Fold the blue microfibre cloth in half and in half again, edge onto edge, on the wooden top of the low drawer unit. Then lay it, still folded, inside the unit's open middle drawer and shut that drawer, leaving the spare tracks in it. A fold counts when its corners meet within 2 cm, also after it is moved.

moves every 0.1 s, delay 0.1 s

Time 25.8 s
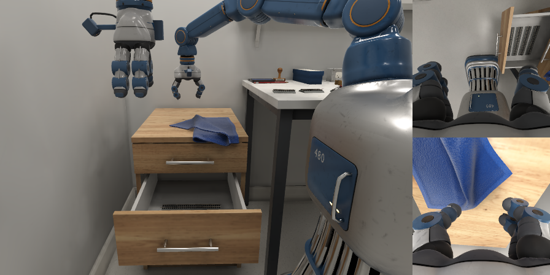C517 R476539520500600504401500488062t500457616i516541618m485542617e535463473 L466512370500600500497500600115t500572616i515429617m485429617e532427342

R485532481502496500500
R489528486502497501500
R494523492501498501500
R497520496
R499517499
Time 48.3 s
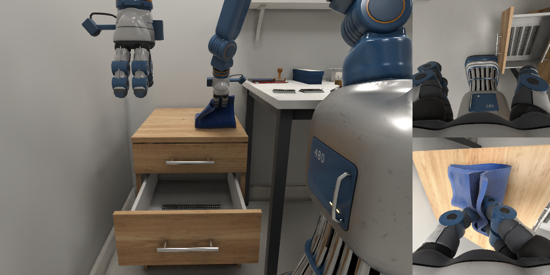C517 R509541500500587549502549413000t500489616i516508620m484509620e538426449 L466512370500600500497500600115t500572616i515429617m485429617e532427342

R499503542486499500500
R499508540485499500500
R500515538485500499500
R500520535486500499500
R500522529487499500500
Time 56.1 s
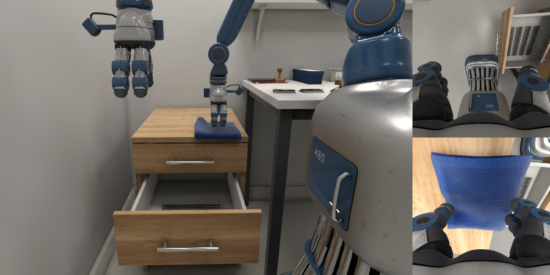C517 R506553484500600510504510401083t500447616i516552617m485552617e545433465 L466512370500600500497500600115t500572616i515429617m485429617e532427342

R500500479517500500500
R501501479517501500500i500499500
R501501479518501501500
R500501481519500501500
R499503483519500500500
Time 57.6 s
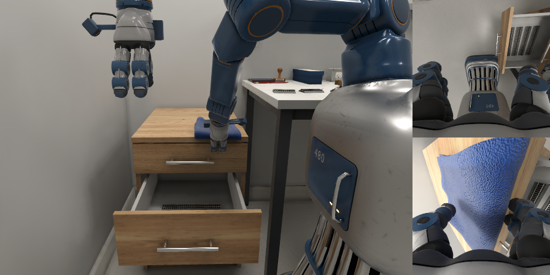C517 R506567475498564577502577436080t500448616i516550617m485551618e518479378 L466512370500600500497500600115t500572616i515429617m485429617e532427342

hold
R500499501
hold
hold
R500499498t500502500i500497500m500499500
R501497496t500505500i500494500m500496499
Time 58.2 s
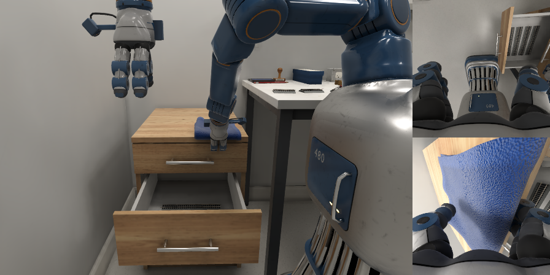C517 R506567477498564577502577436080t500448616i516550617m485551618e518480380 L466512370500600500497500600115t500572616i515429617m485429617e532427342

R501497496t500505500m500496500
R500497496t500505500i500495500m500495500
R500497496t500505500i500495500m500495500
R500498497t500505500i500495500m500495500
R501498497t500505500i500495500m500495500
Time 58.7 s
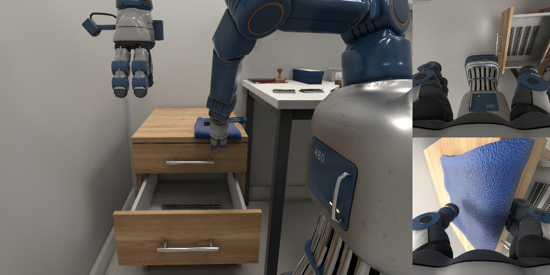C517 R506566475498564577502577436068t500454616i516544617m485546617e518478378 L466512370500600500497500600115t500572616i515429617m485429617e532427342

R501498497t500505500i500495500m500495500
R500498498t500505500i500495500m500495500
R500498498t500505500i500495500m500495500
R500498498t500505500i500495500m500495500
R500498498t500505500i500495500m500495500
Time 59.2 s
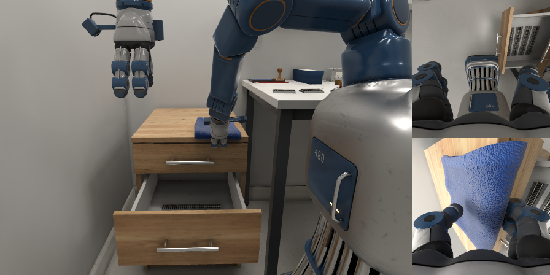C517 R506565473498564577502577436055t500461616i516537617m485539617e519476378 L466512370500600500497500600115t500572616i515429617m485429617e532427342

R501498498t500505500i500495500m500495500
Rt500505500i500495500m500495500
R500499499t500505500i500495500m500495500
R500499499t500505500i500495500m500495500
R500499499t500505500i500495500m500495500
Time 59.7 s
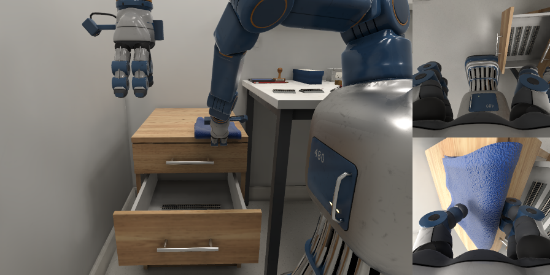C517 R506564472498564577502577436041t500468616i516531617m485533617e519475377 L466512370500600500497500600115t500572616i515429617m485429617e532427342

R500499499t500505500i500495500m500495500
R500499499t500505500i500495500m500495500
Rt500505500i500495500m500495500
R501499499t500505500i500495500m500494500
Rt500505500i500495500m500494500
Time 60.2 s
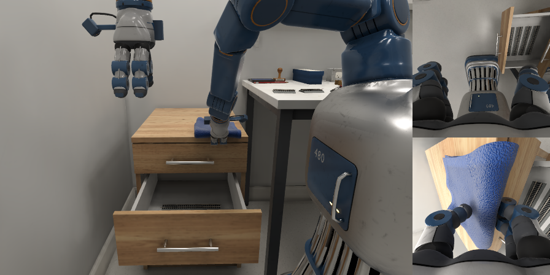C517 R506564472498564577502577436028t500475616i516524617m485526618e519474377 L466512370500600500497500600115t500572616i515429617m485429617e532427342

Rt500505500i500495500m500494500
Rt500505500i500495500m500494500
Rt500505500i500494500m500494500
Rt500505500i500494500m500494500
Rt500506499i500493501m500493500
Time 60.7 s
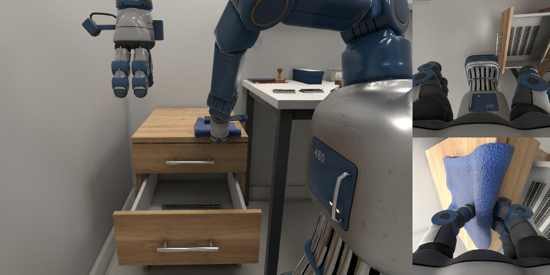C517 R506564472498564577502577436015t500481616i516518618m485519618e519474377 L466512370500600500497500600115t500572616i515429617m485429617e532427342

Rt500506499i500492502m500492502
Rt500506499i500492500m500492501
Rt500507499i500492498m500492499
Rt500502498m500492497
R500500500t500504498i500497499m500496499
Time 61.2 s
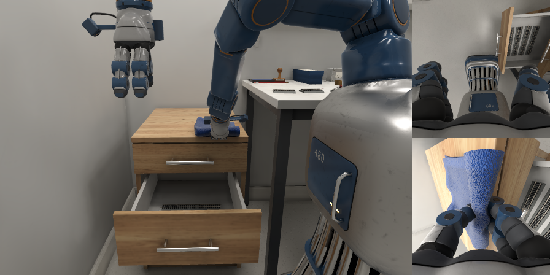C517 R506564472498564577502577436006t500485618i516512621m485513621e519474377 L466512370500600500497500600115t500572616i515429617m485429617e532427342

Rt500509495i500493497m500493497
Rt500514493i500489495m500489495
R500497499t500516490i500486493m500486493
R500493497
R501486494
R501478491i500488494
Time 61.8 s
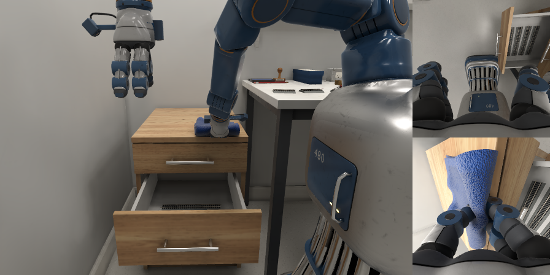C517 R506563471498564577502577436003t500485618i515511621m485511621e520473377 L466512370500600500497500600115t500572616i515429617m485429617e532427342

R502475489499502500500
R504477486498505501500e505454512
R506481484497509501500e504452522
R508485481495513501500e504454530
R510489480493515502500e505459534
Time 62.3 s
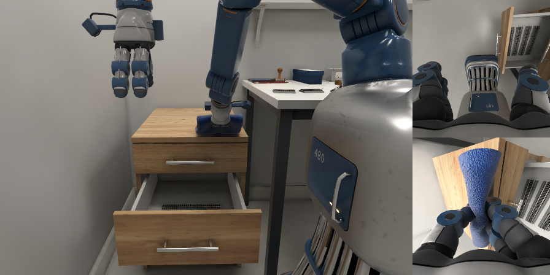C517 R508551464503567574496574433003t500485618i515510620m485510621e522452381 L466512370500600500497500600115t500572616i515429617m485429617e532427342

R511490479493516502500
R511490479493517502500
R510490479493517502500
R511492481493517501500
R511495482494517501500
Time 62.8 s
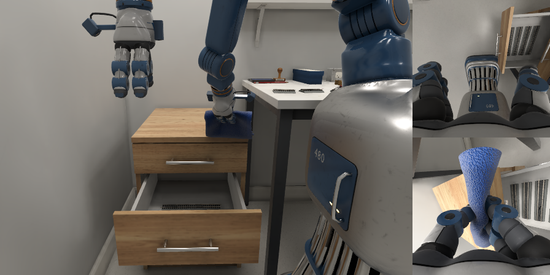C517 R513545454519575563474566429003t500485617i516510620m486511621e526433397 L466512370500600500497500600115t500572616i515429617m485429617e532427342

R511500486495517502500
R512506491496518502500
R512511494498518502500
R512514496499518502500
R512515497498518502500
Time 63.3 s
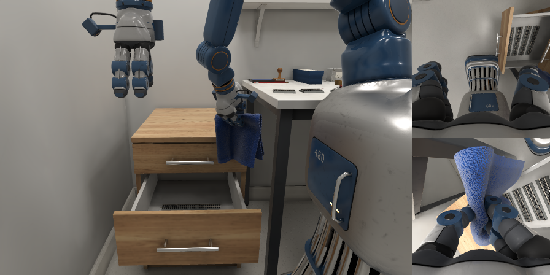C517 R520546446536582545447557437003t500485617i517510620m486511621e526431406 L466512370500600500497500600115t500572616i515429617m485429617e532427342

R511515497498518502500
R512514497499518502500
R512514497499518502500t500515491
R512515497499518502500
R512515497498518502500
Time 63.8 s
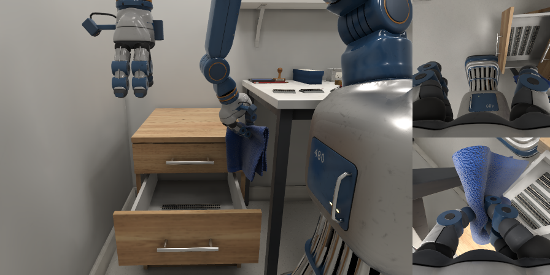C517 R526555444546584528427554458003t500485617i517509620m487511621e522436414 L466512370500600500497500600115t500572616i515429617m485429617e532427342

R512516497498518502500
R512517498499518502500
R511524499499516501500
R511533502499513501500
R510540504500511501500
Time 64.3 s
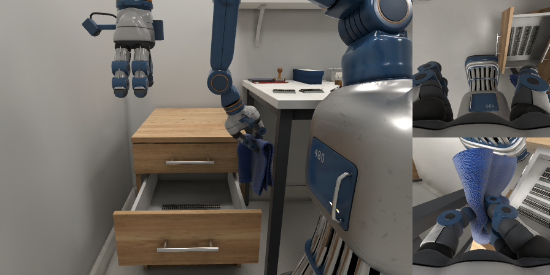C517 R533565443550586510415551484003t500485617i518509620m487511621e518443424 L466512370500600500497500600115t500572616i515429617m485429617e532427342

R510543505500509500500
R508538505500507500500
R505527504500505501500
R502515502
hold
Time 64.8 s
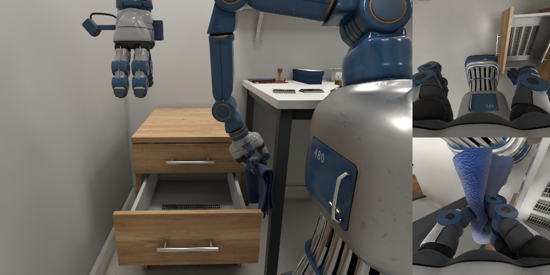C517 R537586445550586502414550497003t500485617i518509620m487511621e513463432 L466512370500600500497500600115t500572616i515429617m485429617e532427342

R501500500
hold
hold
hold
hold
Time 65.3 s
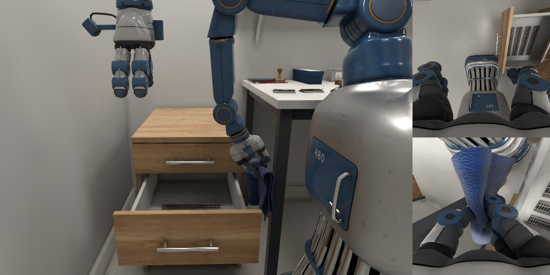C517 R538587445550587502413550497003t500485617i518509620m487511621e513464433 L466512370500600500497500600115t500572616i515429617m485429617e532427342

hold
hold
hold
hold
hold
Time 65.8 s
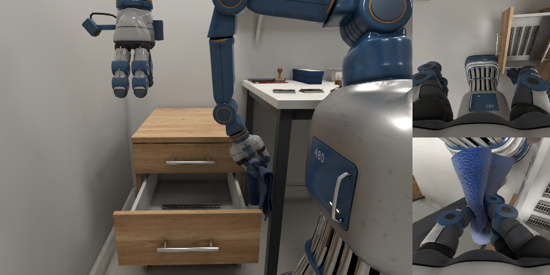C517 R537587445550587502413550497003t500485617i518509620m487511621e513464433 L466512370500600500497500600115t500572616i515429617m485429617e532427342

hold
hold
hold
R497505500
R493510500
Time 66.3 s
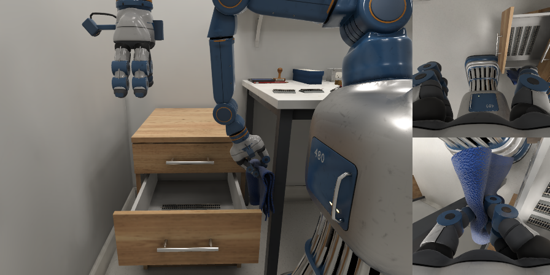C517 R537587445550587502413550497003t500485617i518509620m487511621e513464433 L466512370500600500497500600115t500572616i515429617m485429617e532427342

R487517500
R481522501
R475522500
R471519499
R469517499
